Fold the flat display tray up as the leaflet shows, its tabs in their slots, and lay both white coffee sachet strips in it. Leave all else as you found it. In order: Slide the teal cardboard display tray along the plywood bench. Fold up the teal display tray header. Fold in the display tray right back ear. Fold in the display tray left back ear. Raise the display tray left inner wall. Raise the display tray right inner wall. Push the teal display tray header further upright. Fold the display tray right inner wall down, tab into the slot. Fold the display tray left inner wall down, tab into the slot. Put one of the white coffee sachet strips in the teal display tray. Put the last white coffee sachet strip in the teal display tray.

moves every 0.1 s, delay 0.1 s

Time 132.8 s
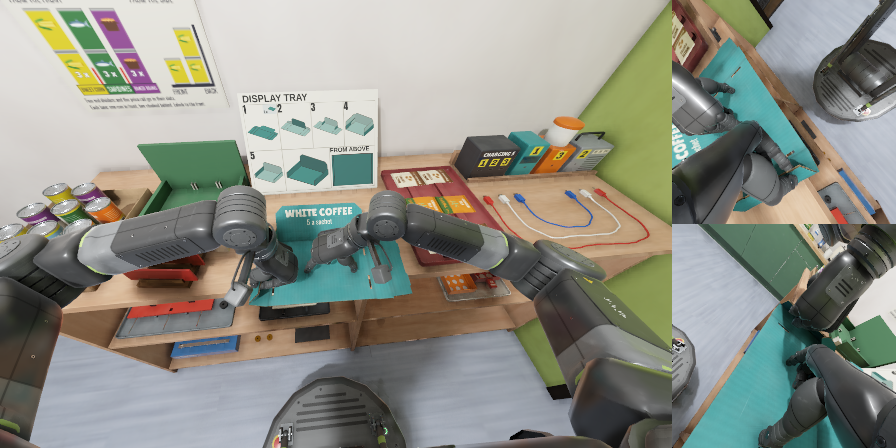C547 R500618325499599512400499498070t515488622i515602625m506544574r490540566l479539560e598584303 L466611311446584504416447487001t515475624i519463620m507455563r490457556l478458551e397568292 E495544

hold
hold
hold
hold
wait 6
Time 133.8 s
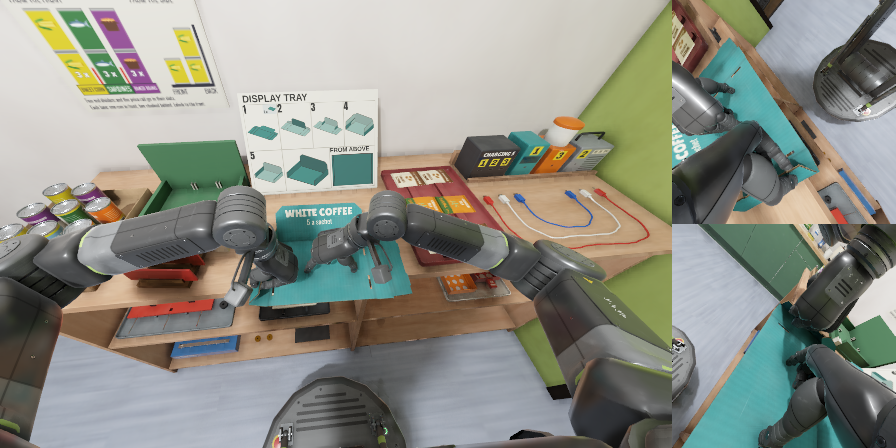C547 R500618325499599512400499498070t515488622i515602625m506544574r490540566l479539560e598584303 L466611311446584504416447487000t515474623i519463620m507455563r490457556l478458551e397568292 E495544

hold
hold
hold
hold
hold
hold
hold
hold
Lt506470489
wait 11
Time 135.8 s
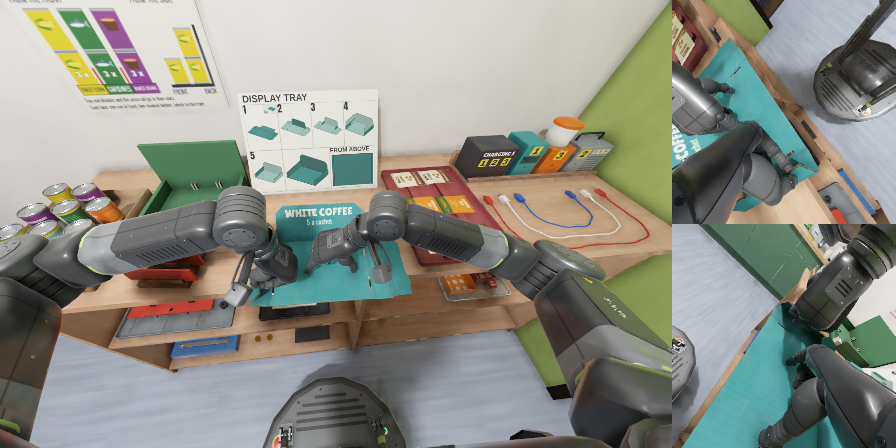C547 R500618325499599512400499498070t515488622i515602625m506544574r490540566l479539560e598584303 L466611311446584504416447487000t516474623i519462620m507455563r490457556l478458551e397568292 E495544

hold
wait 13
L500498500500501495500t505472491i504516489
L500495500500502491500t502487497i501508496e486498489
L500493500500502488500t500501500i500501500
